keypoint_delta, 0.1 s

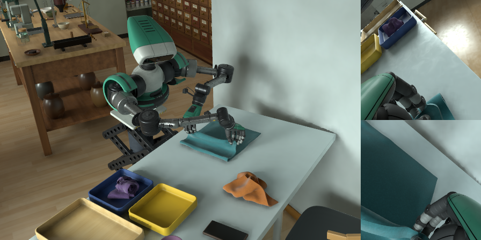R 197 1012 1635, 0 100 0, 62 0 78, 2, tips 18 41 122, 22 58 125, 4 59 125, -12 54 122, -28 56 109. L -10 1003 1760, -1 100 0, 62 0 78, 1, tips 17 -43 122, 21 -59 125, 3 -59 125, -13 -53 122, -28 -54 110. Base. Camera 1075, -3 47 88, 100 6 0

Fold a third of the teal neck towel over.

R509516511503501503498501496t501520491i498487495m500493497r500501500l500500500 L511522514497501497503501504t501481491i499516494m501509496r500500500l500500500 B500500500
